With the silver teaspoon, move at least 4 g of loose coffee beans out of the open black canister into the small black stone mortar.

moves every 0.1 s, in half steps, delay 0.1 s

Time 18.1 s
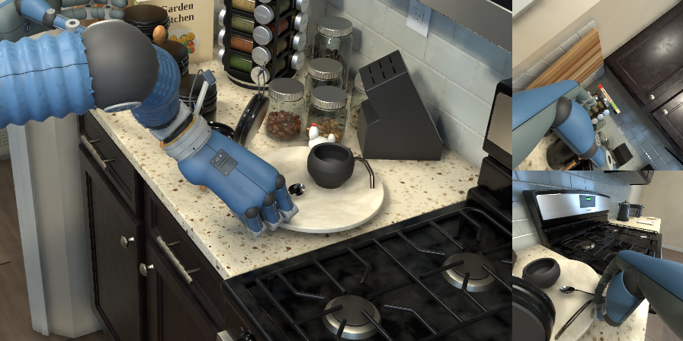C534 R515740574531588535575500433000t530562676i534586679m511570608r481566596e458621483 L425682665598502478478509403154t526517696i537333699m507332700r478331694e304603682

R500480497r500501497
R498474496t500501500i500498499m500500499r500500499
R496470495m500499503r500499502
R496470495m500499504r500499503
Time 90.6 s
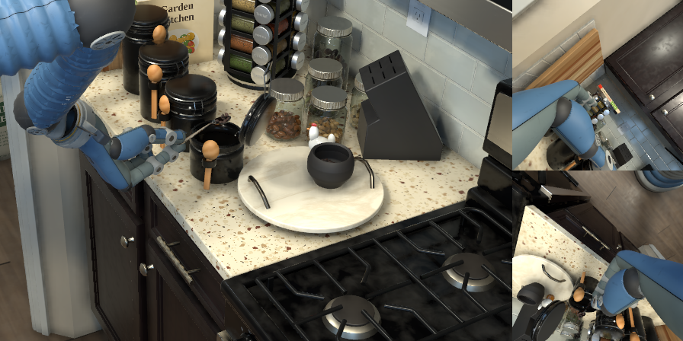C534 R468722604577504564489599506000t527563698i530585700m511572601r481569590e449608499 L425682666598502478478509403154t526517696i537333699m507332700r478331694e304603682

R495492489
R492488480
R488480462499502502500
R482474446
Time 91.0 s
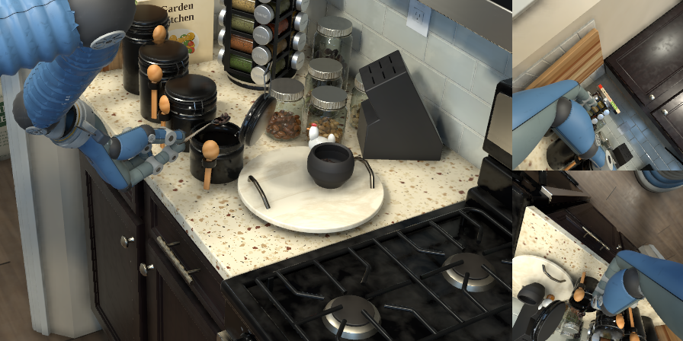C534 R467721603577505564489599506000t527563698i530585700m511572601r481569590e450606497 L425682666598502478478509403154t526517696i537333699m507332700r478331694e304603682

R482466428497506500500
R483462417497506500500e505464462
R495460411497510500500e505464459
R513462406498512499500e508464447
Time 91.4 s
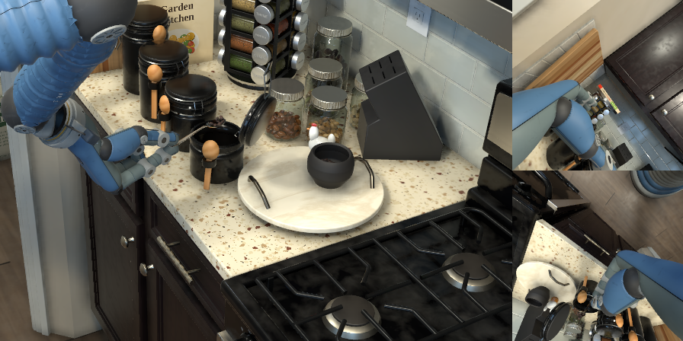C534 R465717592578507562488599504000t527563698i530585700m511572601r481569590e451600490 L425682665597501478478509403154t526517696i537333699m507332700r478331694e304603682

R536466411500514500500e510470441
R557470416500516500500
R580480436500516500500
R595488460500514500500
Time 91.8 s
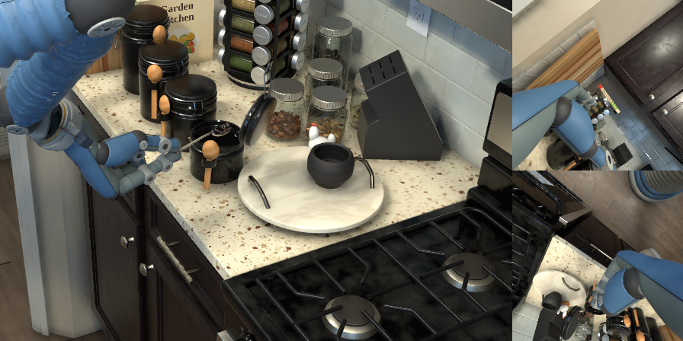C534 R470712578582508557487599505000t527563698i530585700m511572601r481569590e453595479 L425682665598502478478509403154t526517696i537333699m507332700r478331694e304603682

R608500493500510500500
R618510517497508500500
R624518536498506503500e501518520
R627520546497504505500
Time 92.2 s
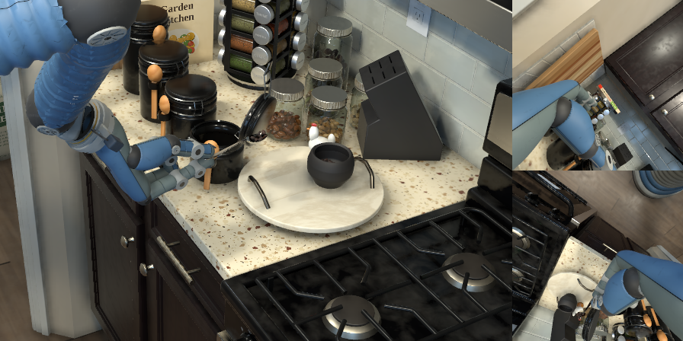C534 R488712577585508552488599505000t527563698i530585700m511572601r481569590e454596476 L425682665598502478478509403154t526517696i537333699m507332700r478331694e304603682

R626518550497504505500
R622516550494502505500
R608508542484500508500
R589500534474498509500
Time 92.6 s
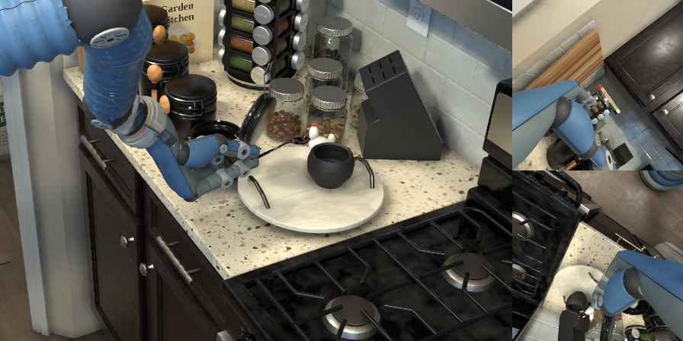C534 R509716585586511550486599502000t527563698i530585700m511572601r481569590e453598483 L425682666598502478478509403154t526517696i537333699m507332700r478331694e304603682

R561484521465494512500e453458587
R538472512460494511500e456462576
R524466505455492512500e462474564
R516466502450490511500
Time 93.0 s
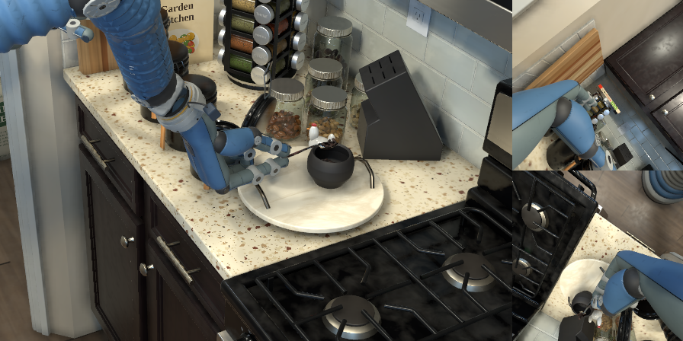C534 R519716589584525549481597483000t527563698i530585700m511572601r481569590e446590493 L425682666598502478478509403154t526517696i537333699m507332700r478331694e304603682

R514468500446488511500
R513466502440482509500
R513466502435478505500t505518494i504480492
R514466500430472502500
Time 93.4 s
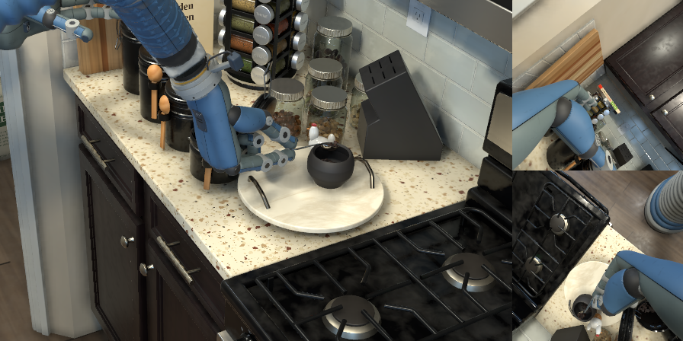C534 R521712589578544545478586453000t527563698i530585700m511572601r481569590e443590500 L425682666598502478478509403154t526517696i537333699m507332700r478331694e304603682

R516466502429466496500
R516468502429462493500
R519468501430458492500
R519470501434458493500
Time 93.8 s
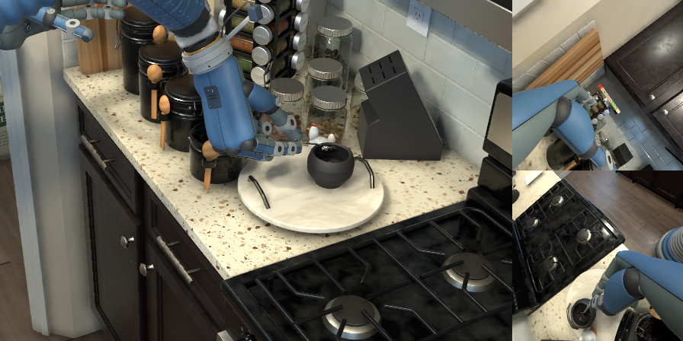C534 R524708590569561539491560421000t528563698i532585700m511572601r481569590e439595510 L425682666598502478478509403154t526517696i537333699m507332700r478331694e304603682

R519474501441458493500
R518476503451464492500
R513482499463472493500
R507488500477482494500
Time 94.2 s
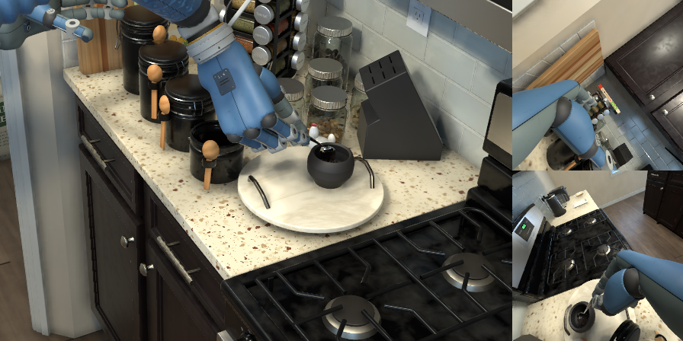C534 R527704590563571533513532406000t528563698i532585700m511572601r481569590e435598516 L425682666598502478478509403154t526517696i537333699m507332700r478331694e304603682

hold
R500496497497496498500
hold
hold
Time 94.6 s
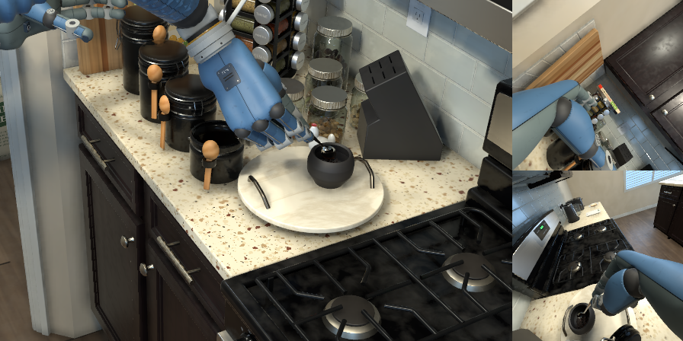C534 R528704590562572531519525405000t528563698i532585700m511572601r481569590e435598517 L425682665598502478478509403154t526517696i537333699m507332700r478331694e304603682

hold
R495492494504504501500
R490486490509510501500
R482474484517516507500
R472466478523524509500
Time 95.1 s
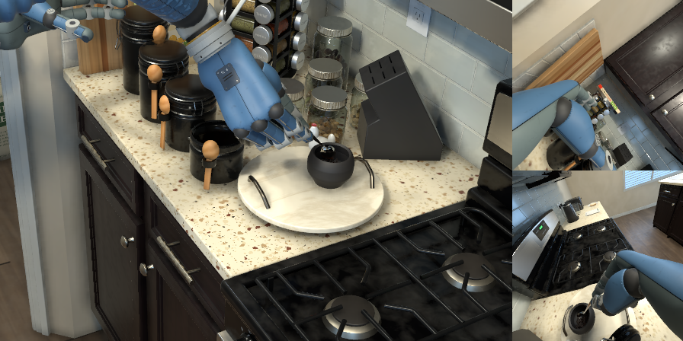C534 R527703590562572531517527405000t528563698i532585700m511572601r481569590e435596516 L425682666598502478478509403154t526517696i537333699m507332700r478331694e304603682

R459464468532526510500
R443476459536526508500
R423496450539520503500
R404518442541516497500e502434438
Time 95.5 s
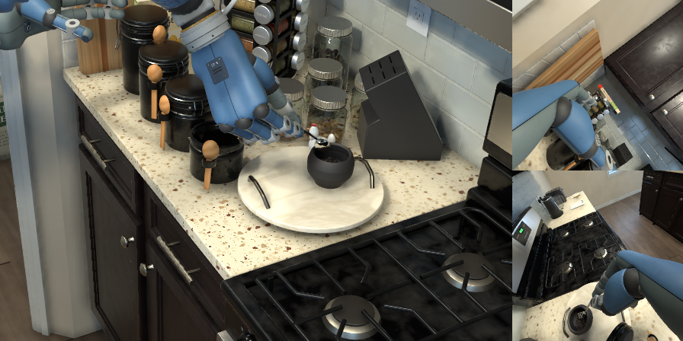C534 R520698586564568535502544410000t528563698i532585700m511572601r481569590e437586506 L425682665597501478478509403154t526517696i537333699m507332700r478331694e304603682

R390536434543512494500
R379548429546510494500
R376552426545506495500
R378554426544504497500
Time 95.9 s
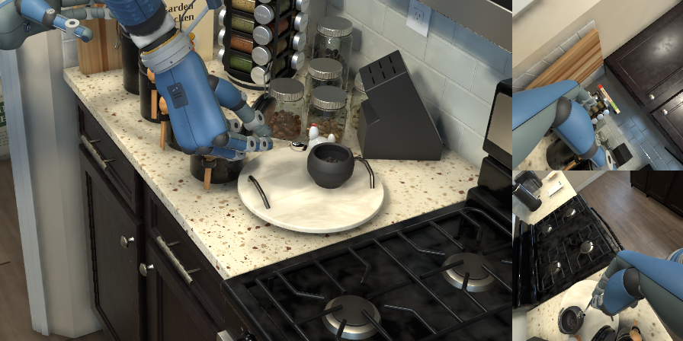C534 R504703577570554547501565424000t528563698i532585700m511572601r481569590e434573497 L425682665597501478478509403154t526517696i537333699m507332700r478331694e304603682

R383556427544504500500
R385560431546502501500e540522450
R384558442545504502500e559552448
R380554462545508502500e564572462
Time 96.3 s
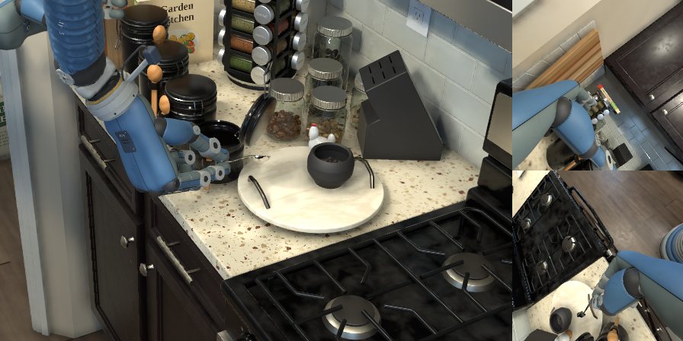C534 R486712566572538558502582443000t528563698i532584700m511572601r481569590e439574489 L425682665597502478478509403154t526517696i537333699m507332700r478331694e304603682

R375542492544514504500e549584500
R373530527541524505500
R372518556535530505500
R375512573533534506500
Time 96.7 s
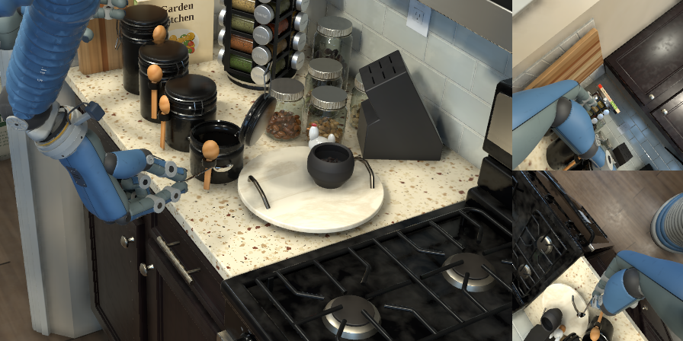C534 R467718565577525559497594465000t528563698i532584700m511572601r481569590e444587493 L425682665598502478478509403154t526517696i537333699m507332700r478331694e304603682

R391498577525532510500
R419482573516526519500
R455460566506518529500
R484444560498512538500
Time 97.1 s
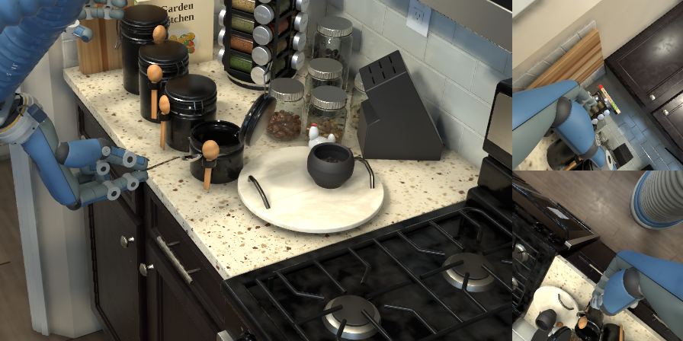C534 R450718577585523547486597478000t528563698i532584700m511572601r481569590e441592504 L425682666598502478478509403154t526517696i537333699m507332700r478331694e304603682

R507430559493508544500
R519424563491506547500
R527422566491506550500
R532422569491506550500
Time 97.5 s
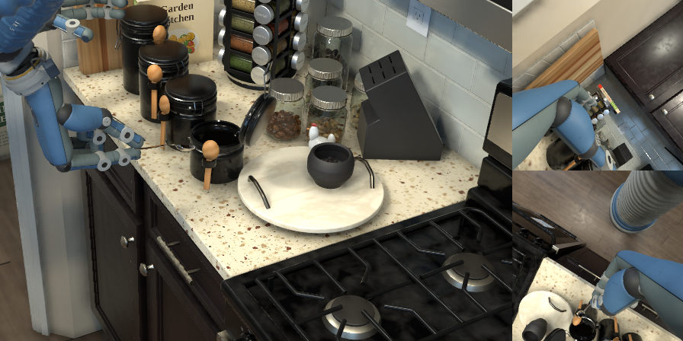C534 R450710586580545540462589475000t528563698i532584700m511572601r481569590e443585495 L425682665598502478478509403154t526517696i537333699m507332700r478331694e304603682

R536426570490508549500
R541430571491510547500
R543440570489510546500
R549454566490510542500
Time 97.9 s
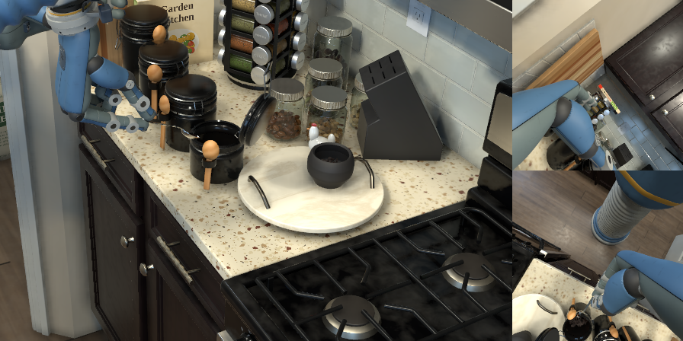C534 R454700597565569532437572471000t528563698i532584700m511572601r481569590e446591494 L425682666598502478478509403154t526517696i537333699m507332700r478331694e304603682

R552480559491506537500
R557510548491504530500
R557534538490502525500
R556550528489502522500
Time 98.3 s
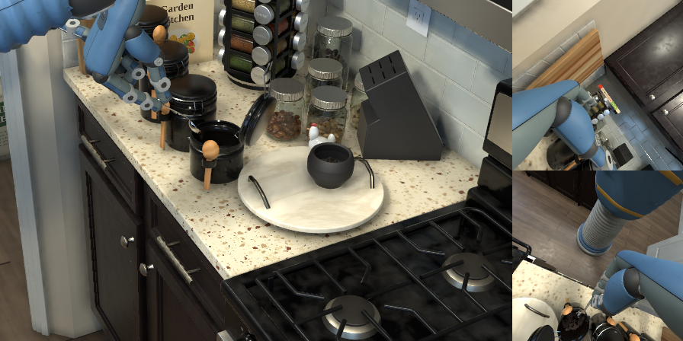C534 R461698606548585523421553469000t528563698i532584700m511572601r481569590e445603504 L425682666598502478478509403154t526517696i537333699m507332700r478331694e304603682

R550554523492502519500
R544554517491500516500
R537550514494500513500
R527542510495500507500
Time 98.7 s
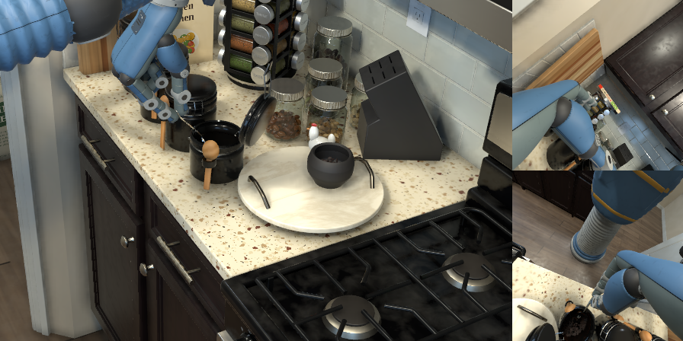C534 R469707610535592517414539467000t528563698i532584700m511572601r481569590e441617516 L425682666598502478478509403154t526517696i537333699m507332700r478331694e304603682

R523534506499500502500
R517528504501500496500
R515522503504500491500
R513518502506500487500
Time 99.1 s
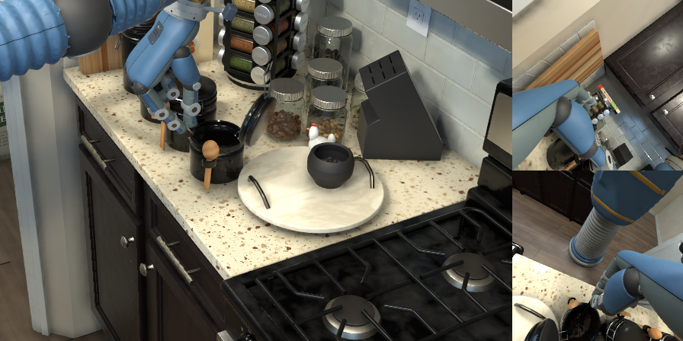C534 R472714612532593515413535466000t528563698i532584700m511572601r481569590e438623522 L425682666598502478478509403154t526517696i537333699m507332700r478331694e304603682

R514512505506500487500t504517494i501483494
R515506506507498490500t504519494i502481493
R516502509506498492500
R517502510505500493500t504513496i502486495
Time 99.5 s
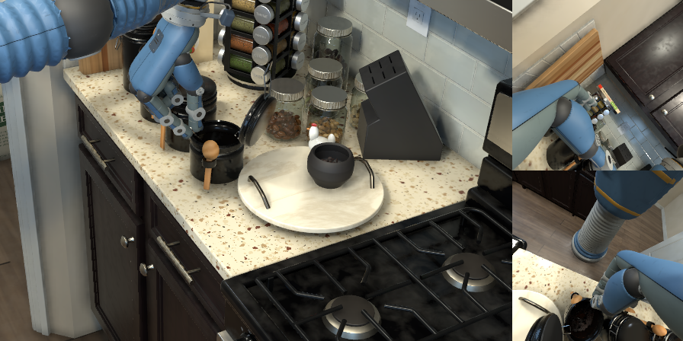C534 R475716613538591518415542467000t528563698i530584700m511572601r481569590e438622521 L425682665598502478478509403154t526517696i537333699m507332700r478331694e304603682

R514500508505500493500t503508497i501492497
R512500504505500493500
R506498502505500489500
R500498497508500486500
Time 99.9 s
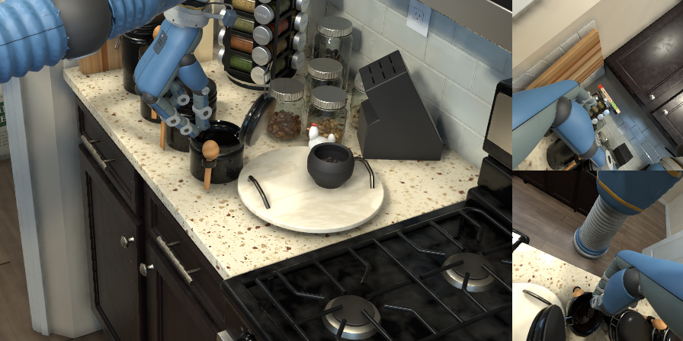C534 R478717616541589520417545468000t528562698i530585700m511572601r481569590e438622521 L425682666598502478478509403154t526517696i537333699m507332700r478331694e304603682

R493496493509500484500t502510497i501490497
R487496491510500483500t503512497i502489497
R479496488511500481500t502514496i502486495
R476498485513498478500t503516495i503485494
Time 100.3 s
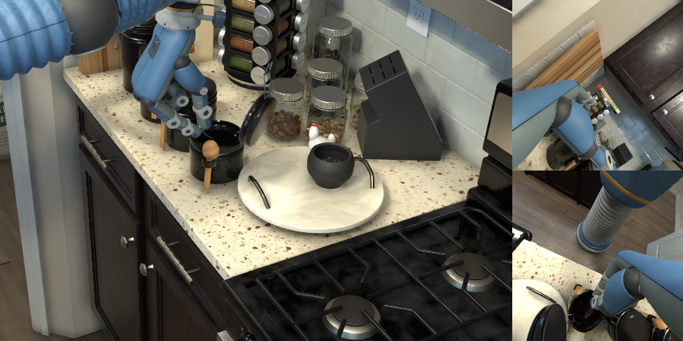C534 R478717616550584523422555470000t528562698i530585700m511572601r481569590e442616514 L425682665598502478478509403154t526517696i537333699m507332700r478331694e304603682

R471502482516498474500t503518494i503483494
R468504480518496471500t503520493i503482493
R467508477520496468500i503481493
R464514475523494465500
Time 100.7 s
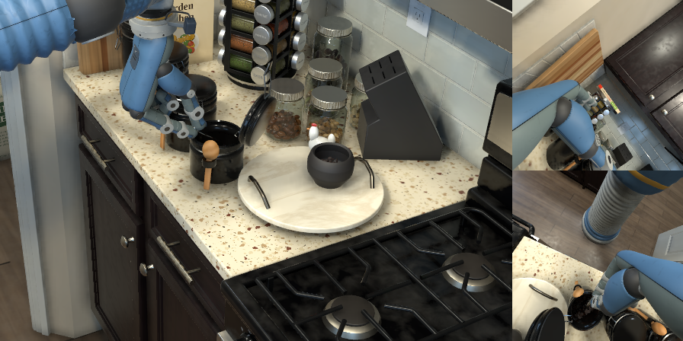C534 R474717614562572530432569475000t528563698i530584700m511572601r481569590e445607507 L425682665597501478478509403154t526517696i537333699m507332700r478331694e304603682

R467520474522494462500
R467524474522492462500
R472526473522490462500
R477526474524488463500
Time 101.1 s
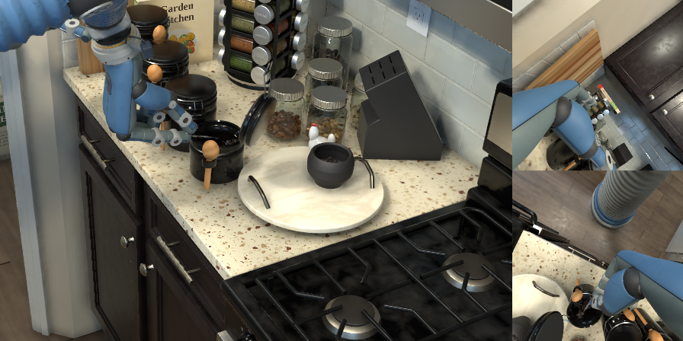C534 R471720611576551540451586484000t528563698i531584700m511572601r481569590e442597506 L425682665598501478478509403154t526517696i537333699m507332700r478331694e304603682

R484524471524486463500
R486522471524484463500
R491518471524482466500
R494510471523480467500
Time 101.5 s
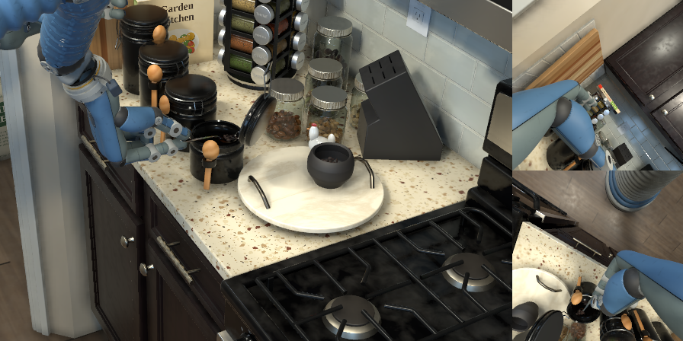C534 R469722608581527552472596494000t528563698i531584700m511572601r481569590e443598506 L425682665597502478478509403154t526517696i537333699m507332700r478331694e304603682

R497502473520482472500
R499494477515486479500
R499492484509490487500
hold
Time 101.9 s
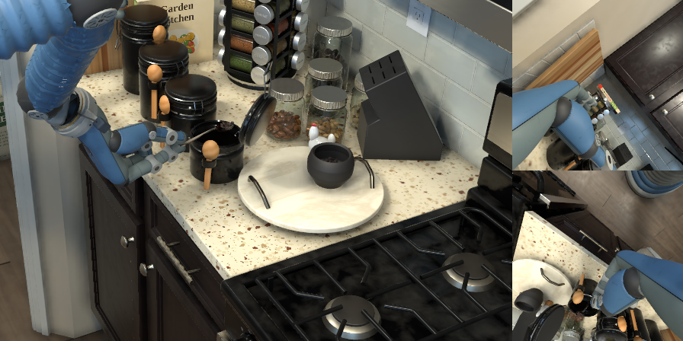C534 R468722605578509562486599503000t528563698i531584700m511572601r481569590e447604502 L425682665598502478478509403154t526517696i537333699m507332700r478331694e304603682

hold
hold
hold
hold
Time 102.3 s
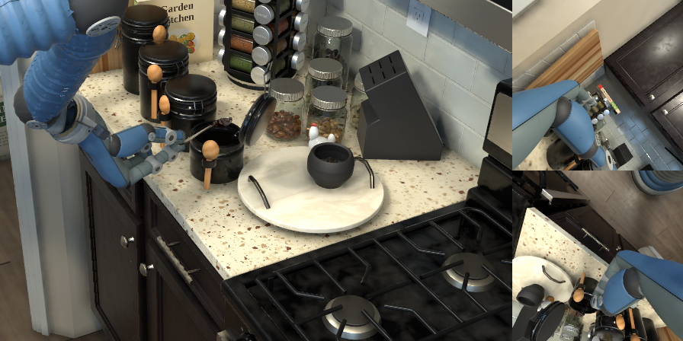C534 R468722604577507563488599503000t528563698i531584700m511572601r481569590e447604501 L425682666598502478478509403154t526517696i537333699m507332700r478331694e304603682

hold
hold
Rt502517494i503483493
Rt502515495i503484494
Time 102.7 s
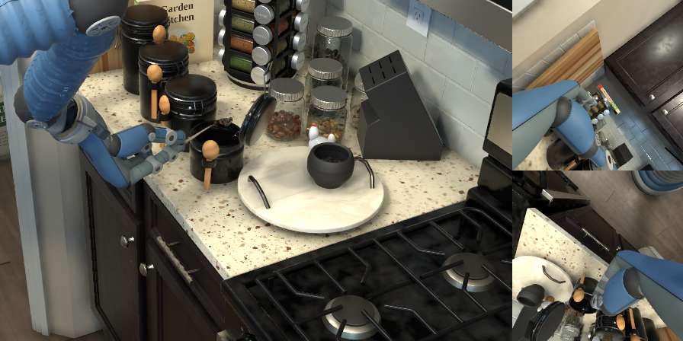C534 R468722604577507563488599503000t528563698i531584700m511572601r481569590e447604501 L425682666598502478478509403154t526517696i537333699m507332700r478331694e304603682

Rt501514496i502486495
Rt501513496
Ri502487495
Rt502512496
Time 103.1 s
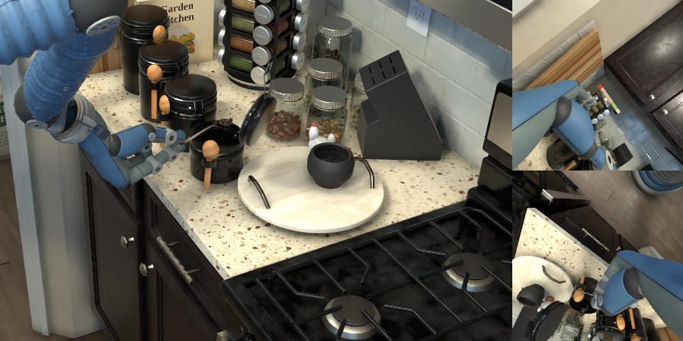C534 R468722604577507563488599503000t527563698i530584700m511572601r481569590e447604501 L425682666598502478478509403154t526517696i537333699m507332700r478331694e304603682

Ri502487496
Ri502488496
Rt502511497
hold
R496494492
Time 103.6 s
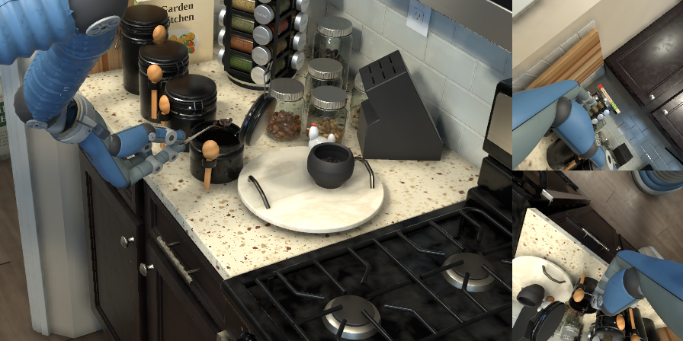C534 R468722604577507563488599503000t527563698i531584700m511572601r481569590e447604501 L425682666598502478478509403154t526517696i537333699m507332700r478331694e304603682

R492492487503502500500
R486486475503504500500
R479480463503508500500
R474474447503512500500
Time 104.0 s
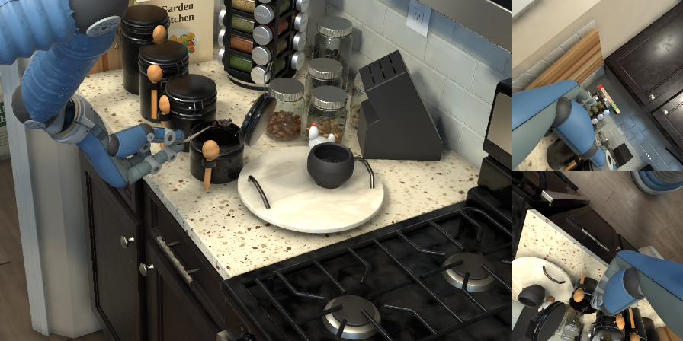C534 R467721602578507562488599504000t527563698i531584700m511572601r481569590e448603500 L425682666598502478478509403154t526517696i537333699m507332700r478331694e304603682

R470468435504514498500t501510497i502490497e497482493
R478466423504514498500t501511496i502489496e502482484
R493464414502514497500
R519466408502512497500
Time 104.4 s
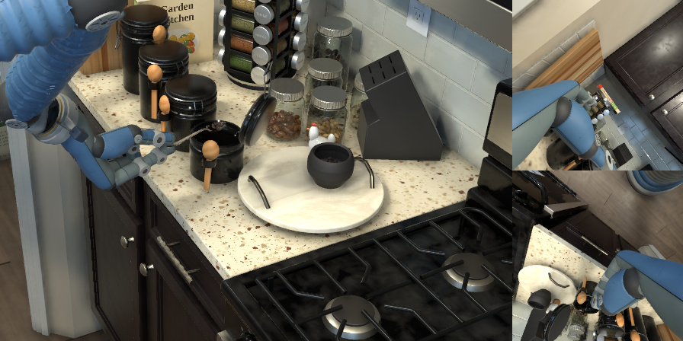C534 R463716592582506557488599507000t527563698i531584700m511572601r481569590e448599496 L425682665598501478478509403154t526517696i537333699m507332700r478331694e304603682

R544470404
R570478415501506498500e524478414
R591486434e521482419
R605498466e516490440
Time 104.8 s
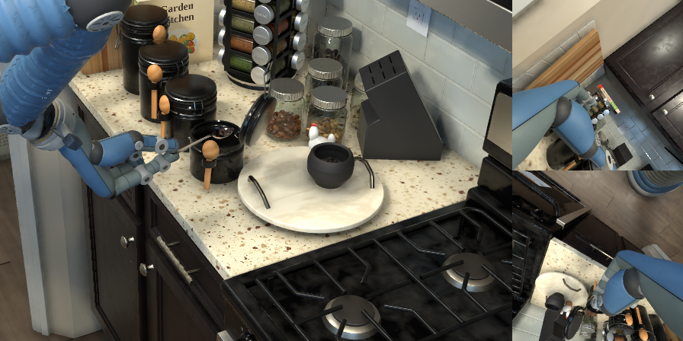C534 R470712578584505554489599508000t527563698i531584700m511572601r481569590e452595483 L425682665597502478478509403154t526517696i537333699m507332700r478331694e304603682

R616506499497502500500
R625514525
R629518540497502505500
R629518543497502505500
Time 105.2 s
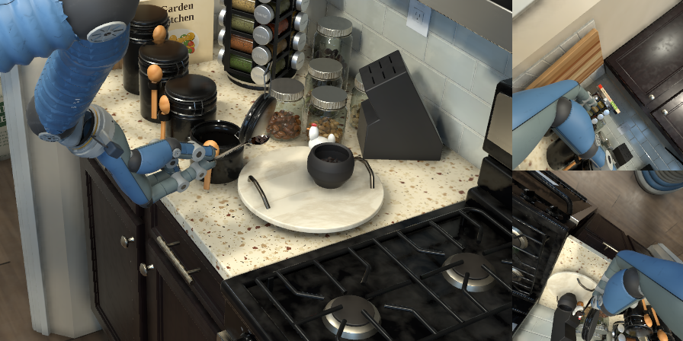C534 R489714578585506553489599507000t527563698i531584700m511572601r481569590e454597478 L425682666598502478478509403154t526517696i537333699m507332700r478331694e304603682

R628516544497500505500e498518530
R619512540491500506500e487504550
R603506534480498508500
R576496524470498508500
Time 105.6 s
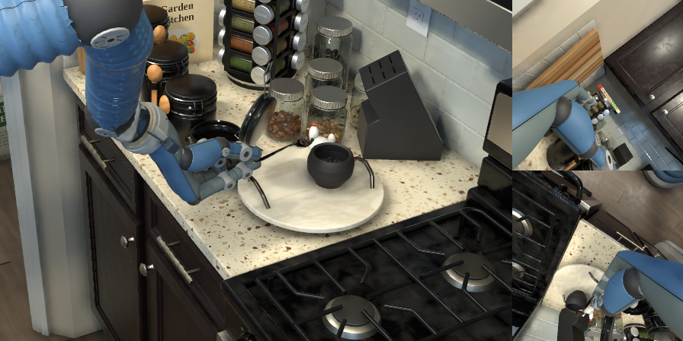C534 R509718586585509552487599504000t527563698i531584700m511572601r481569590e452597484 L425682665598502478478509403154t526517696i537333699m507332700r478331694e304603682

R550482516464496509500e435442606
R529472511460496508500e436448597
R518470506457496509500e444462583
R513470502453494508500e455480571
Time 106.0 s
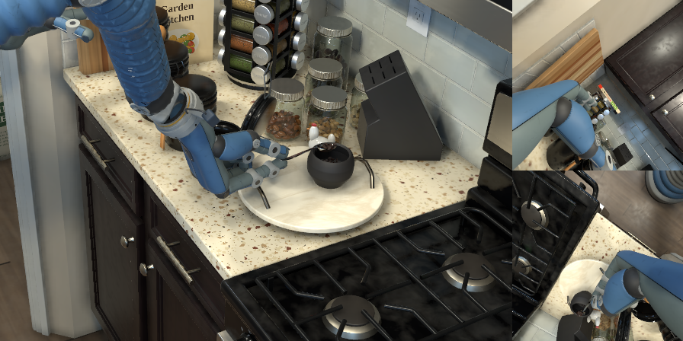C534 R518717588583523551484597484000t527563697i531584700m511572601r481569590e443588497 L425682666598502478478509403154t526517696i537333699m507332700r478331694e304603682

R509470501451492507500e470502560
R510470500445490505500
R509468501437484502500
R510468500431478500500
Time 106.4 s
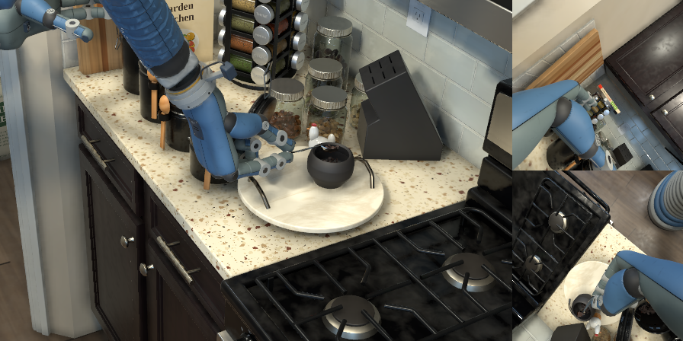C534 R520713589579539546482588456000t527563697i531584700m511572601r481569590e439586504 L425682666598502478478509403154t526517696i537333699m507332700r478331694e304603682

R510468500429470496500
R513468499429466493500
R516468499429462489500
R517468500432460489500
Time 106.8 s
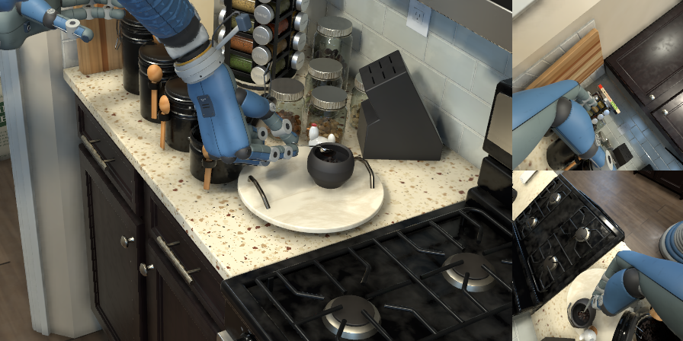C534 R522709589572556541493564424000t527564697i531584700m511572601r481569590e436591511 L425682666598502478478509403154t526517696i537333699m507332700r478331694e304603682

R517472500440462492500
R514476500449466493500t501509498i501490497
R511482498462474495500
R507488497476482495500t502510497
